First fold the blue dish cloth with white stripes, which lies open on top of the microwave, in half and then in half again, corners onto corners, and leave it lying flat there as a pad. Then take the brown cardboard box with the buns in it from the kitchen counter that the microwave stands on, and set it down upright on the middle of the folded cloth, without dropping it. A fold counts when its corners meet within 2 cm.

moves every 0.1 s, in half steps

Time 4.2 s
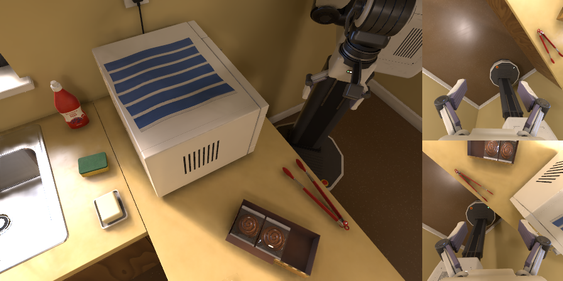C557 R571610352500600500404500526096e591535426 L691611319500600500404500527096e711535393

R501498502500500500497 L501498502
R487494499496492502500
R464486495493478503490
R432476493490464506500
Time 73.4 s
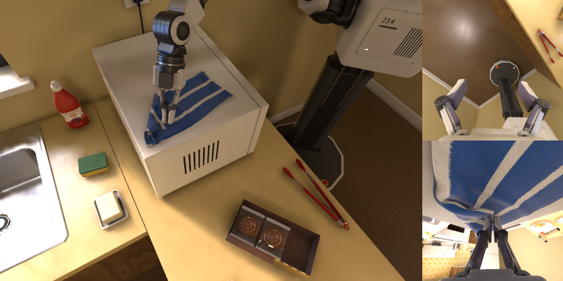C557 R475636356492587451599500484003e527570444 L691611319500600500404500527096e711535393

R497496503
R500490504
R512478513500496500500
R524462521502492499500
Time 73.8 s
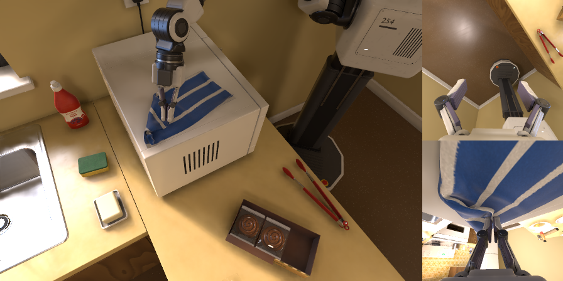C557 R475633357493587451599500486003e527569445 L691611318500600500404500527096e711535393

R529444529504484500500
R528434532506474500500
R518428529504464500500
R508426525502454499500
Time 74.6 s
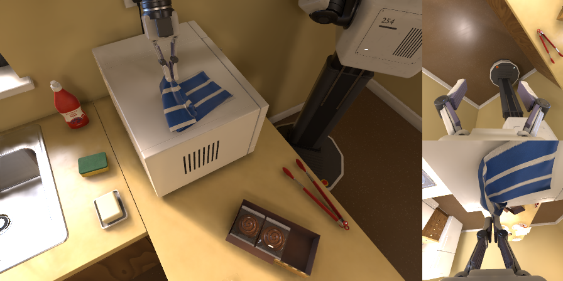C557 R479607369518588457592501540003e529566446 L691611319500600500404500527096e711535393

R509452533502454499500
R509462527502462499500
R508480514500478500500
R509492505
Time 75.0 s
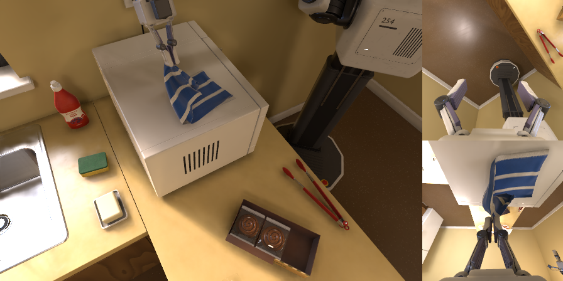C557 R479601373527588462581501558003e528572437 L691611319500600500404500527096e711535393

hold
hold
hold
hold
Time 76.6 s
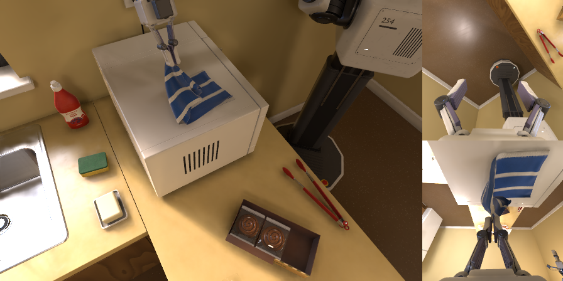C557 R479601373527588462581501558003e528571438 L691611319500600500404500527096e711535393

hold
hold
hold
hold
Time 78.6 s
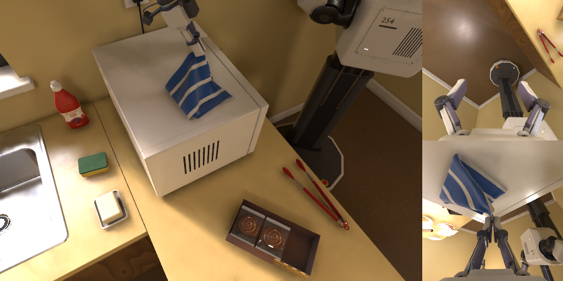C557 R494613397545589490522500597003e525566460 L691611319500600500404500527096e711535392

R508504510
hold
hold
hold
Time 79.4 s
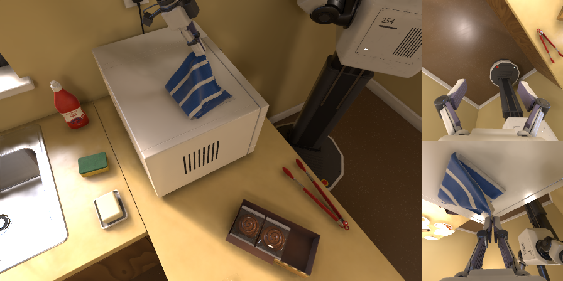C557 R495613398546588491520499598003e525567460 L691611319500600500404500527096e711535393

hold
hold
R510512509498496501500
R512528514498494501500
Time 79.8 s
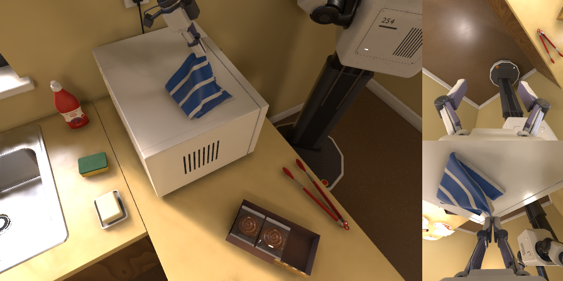C557 R495615399546588492518500598003e525567461 L691611319500600500404500527096e711535393

R514540518500492500500
R514542518500492500500
R515546515500490500500
R512546514500492500500
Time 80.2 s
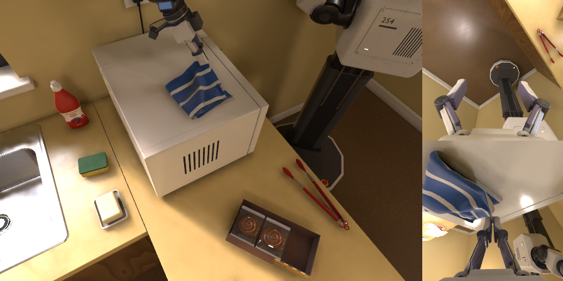C557 R497625402547588495512500599003e522571467 L691611319500600500404500527096e711535392

R509538511500494500500
R508530510500496500500
R507516506
R504504505
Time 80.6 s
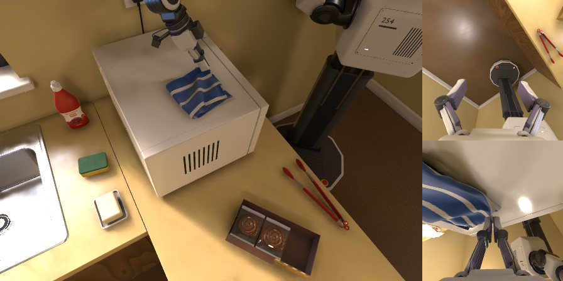C557 R498631403547588496510500600003e520574469 L691611319500600500404500527096e711535392

hold
hold
R495482493
R485466485
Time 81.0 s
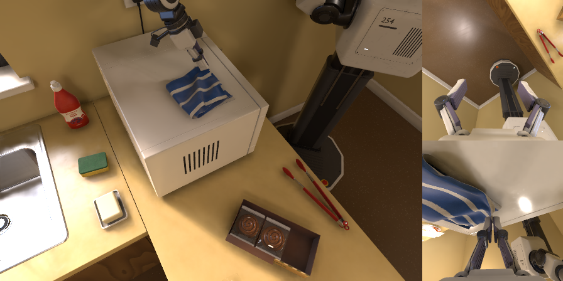C557 R497628402547588496510500600003e520573468 L691611319500600500404500527096e711535392

R479456476
R477458470
R474460467
R470466465
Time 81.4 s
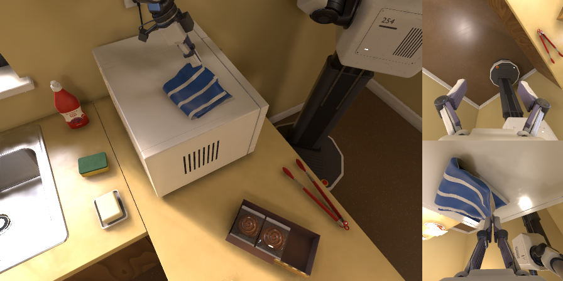C557 R491620396547588496510500600003e524570454 L691611319500600500404500527096e711535393

R467474462498504505500
R466484460495506509500
R470492465493508509500
R476496473494508507500
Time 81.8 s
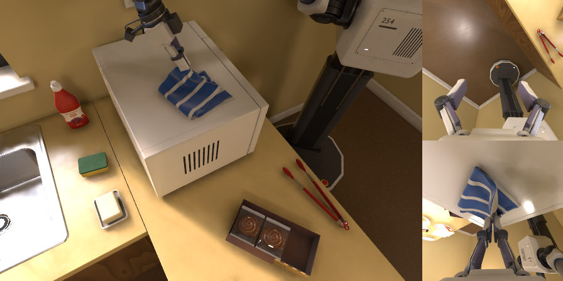C557 R484617387543590491514503599003e525576439 L691611319500600500404500527096e711535393

R488498487496506506500
hold
hold
hold
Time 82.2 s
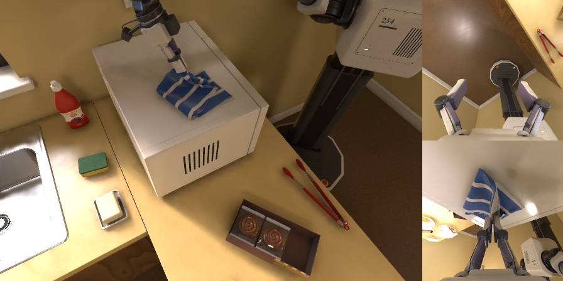C557 R482617386541591489515505599003e525578436 L691611319500600500404500527096e711535393

R505498502
hold
hold
hold
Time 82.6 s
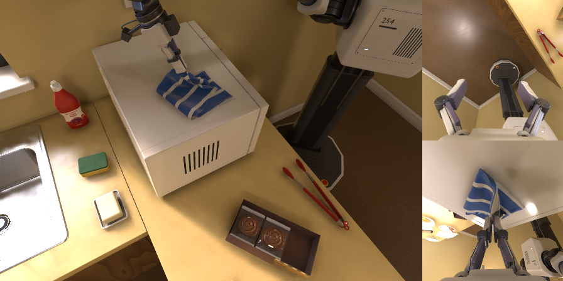C557 R482618386541591489516505599003e525578436 L691611319500600500404500527096e711535393

hold
R498500490496498506500
R489504472490496513500
R485510459487496516500
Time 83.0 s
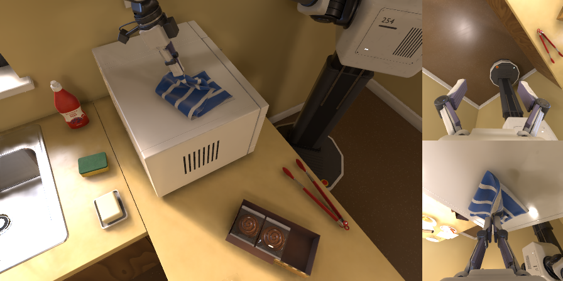C557 R480618382536592486513510599003e526580433 L691611319500600500404500527096e711535393

R484512455486498519500
R481512458486500519500
R480512461485504517500
R482512466485504515500
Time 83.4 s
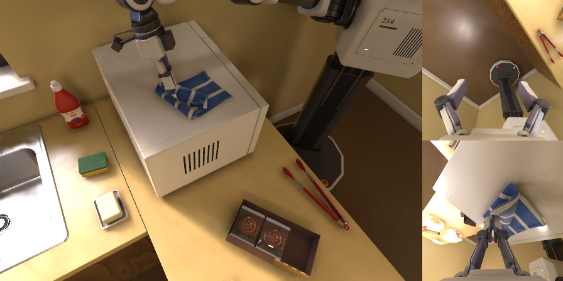C557 R475621372525594478512520597003e527583429 L691611319500600500404500527096e711535393

R487512473487504512500
R494506485492502507500
hold
hold
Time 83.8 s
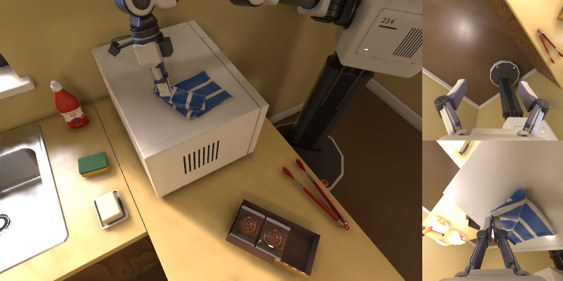C557 R473623369521594473512525596003e527584428 L691611319500600500404500527096e711535393

hold
hold
hold
R509498505
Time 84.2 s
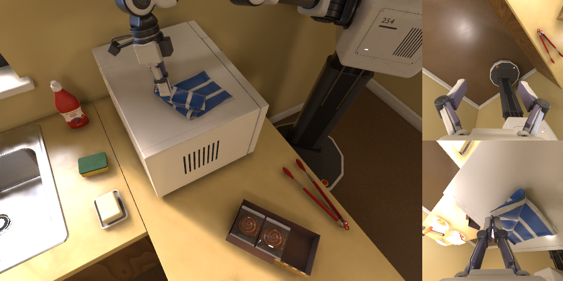C557 R473623369521594473512525596003e527584428 L691611319500600500404500527096e711535393

hold
R509498505
hold
hold
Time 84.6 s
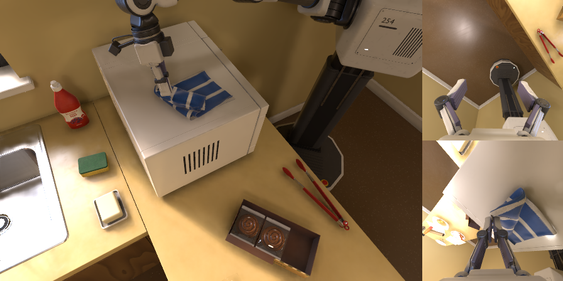C557 R474623369521594473512525596003e527582429 L691611319500600500404500527096e711535393

hold
R498504490494506502500
R490510476489514505500
R487514469486520503500
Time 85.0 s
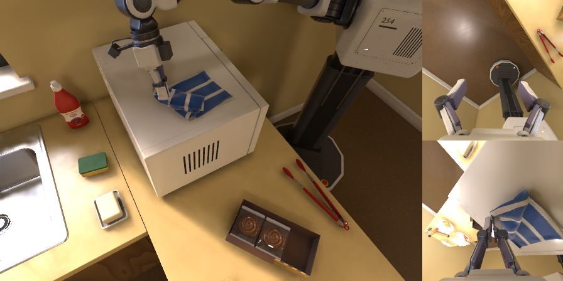C557 R472625366518593468518529594003e527583429 L691611319500600500404500527096e711535393

R485514467486524502500
R483514468484530498500
R483514470484534493500
R486514476485534491500
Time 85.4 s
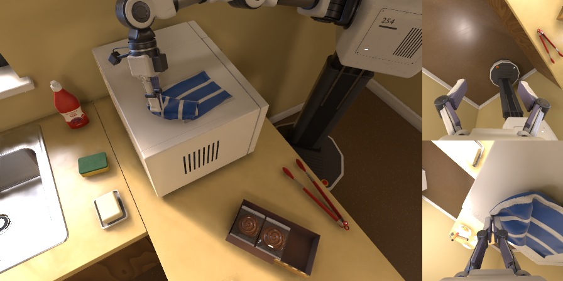C557 R468628359513589456538536585003e526585428 L691611319500600500404500527096e711535393

R487510479488530492500
R495504489491520495500
R501500497
hold
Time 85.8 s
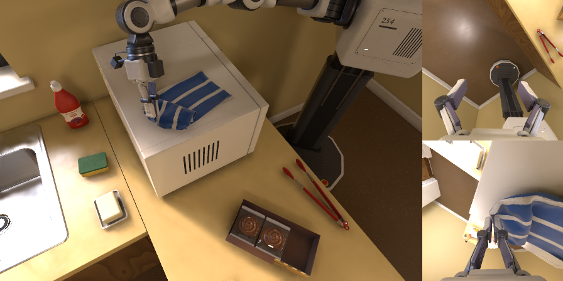C557 R466629356511586451549539578003e525587429 L691611319500600500404500527096e711535393

hold
hold
hold
hold
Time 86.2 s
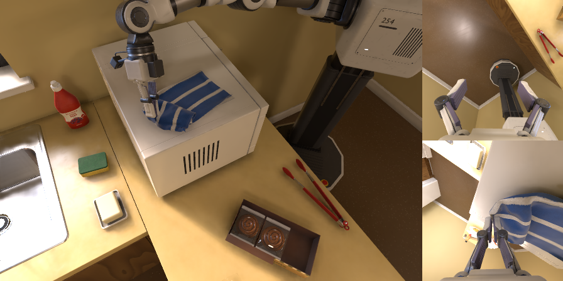C557 R466629356511586451548539578003e525587428 L691611319500600500404500527096e711535393

R509484507
R513470510501498502500
R515462511501496502500
R515462511503496501500
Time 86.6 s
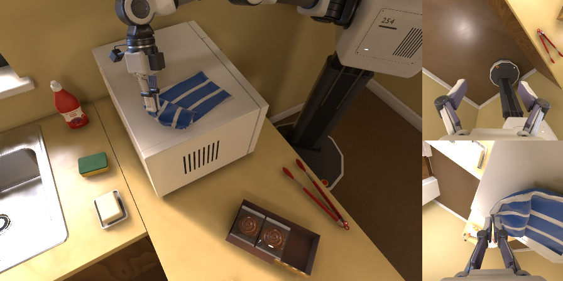C557 R467624357511587451547539579003e526584429 L691611319500600500404500527096e711535393

R515466509
R512472508500498500500
R511482506500498500500
hold
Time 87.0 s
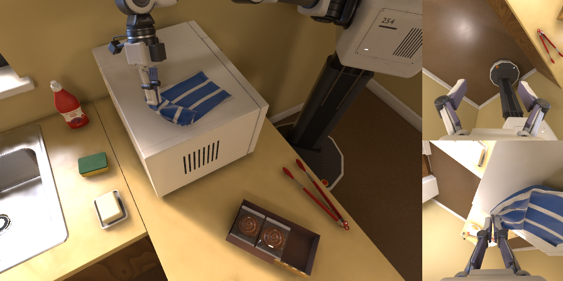C557 R468619358511587452546538580003e526583429 L691611319500600500404500527096e711535393

hold
hold
hold
R512504519504492500500
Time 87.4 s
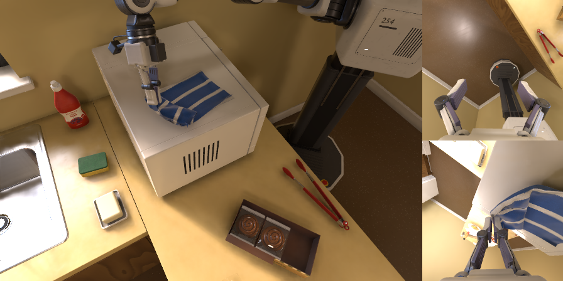C557 R468620358512587453545538581003e527583429 L691611319500600500404500527096e711535393

R519512531511484500500
R525514540513480499500
R526514543514478498500
R527510545516476498500
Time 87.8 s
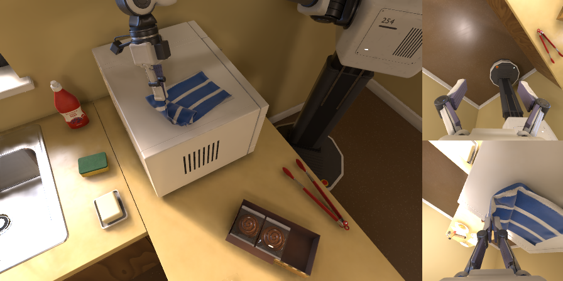C557 R472623366518591463533530590003e526580432 L691611319500600500404500527096e711535393

R527506545516474498500
R525502540514476497500
R523502534512478497500
R516500524508486499500
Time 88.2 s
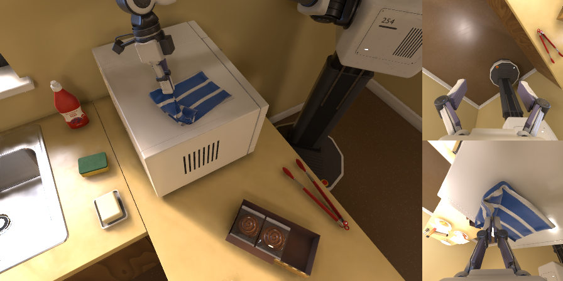C557 R475624372524593473519522596003e526580433 L691611319500600500404500527096e711535393

hold
R509498505502500499500
hold
R505498502
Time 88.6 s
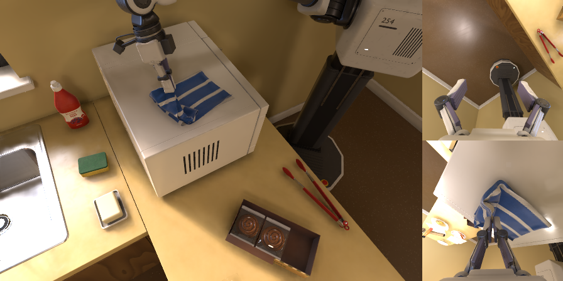C557 R475624373525594476517520596003e526580433 L691611319500600500404500527096e711535393

hold
hold
hold
hold
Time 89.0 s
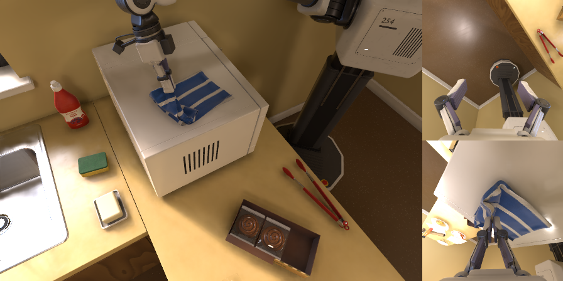C557 R475624373525594476517520596003e526580432 L691611319500600500404500527096e711535393

R516498519506498493500
R525498535512496487500
R532500545514496481500
R535500548516496481500
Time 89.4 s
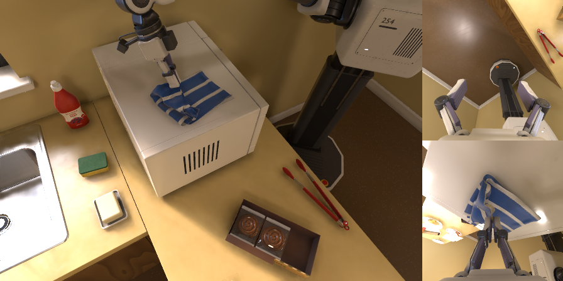C557 R478624378533593482517513598003e525580434 L691611319500600500404500527096e711535393

R537502550514498481500
R539502549511502485500
R539504549508506488500
R538504545507506491500
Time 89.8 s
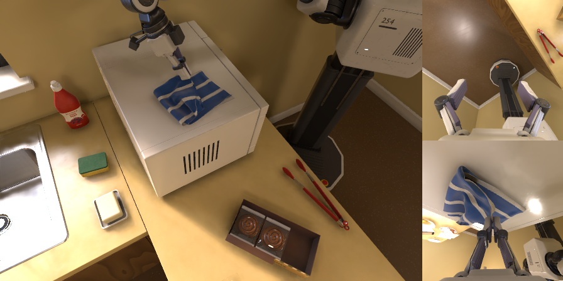C557 R486625388543589489520503598003e524575444 L691611319500600501404500527096e711535393

R533504538506506493500
R527502530505506496500
R516500517
R507498508
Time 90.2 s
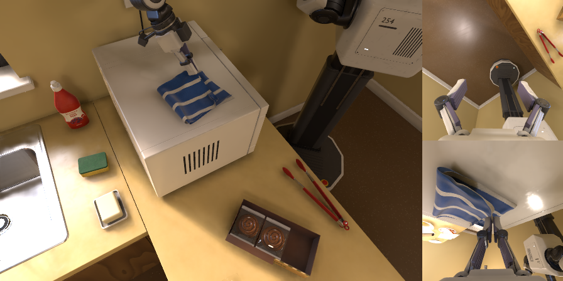C557 R490626393545589489523500597003e523572454 L691611319500600500404500527096e711535392

R505498502
hold
hold
hold
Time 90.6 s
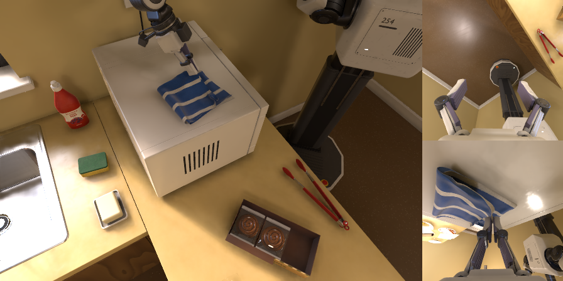C557 R490626393545589490523500597003e523572454 L691611319500600500404500527096e711535393

hold
R501496502
hold
hold
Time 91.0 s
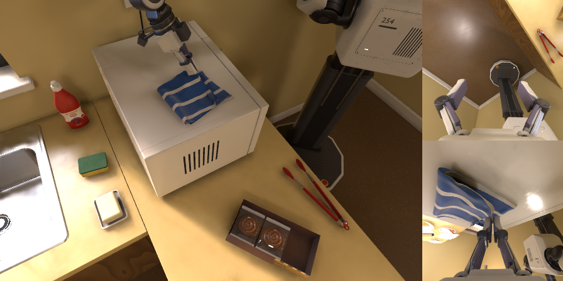C557 R489626393545589489523500597003e523572453 L691611319500600500404500527096e711535393

hold
hold
R512502514500504500500
R521506524500508500500
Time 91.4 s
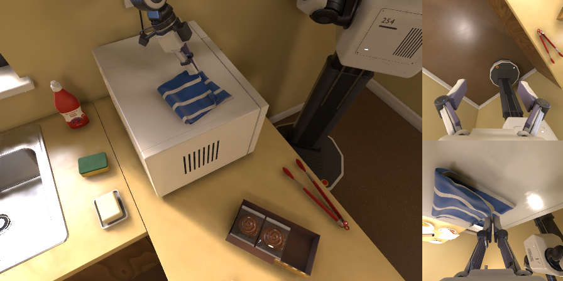C557 R490626394545589489524500597003e522572455 L691611319500600500404500527096e711535393

R523506530500510500500
R523506530500508500500
R525510529
R525514524499498498500
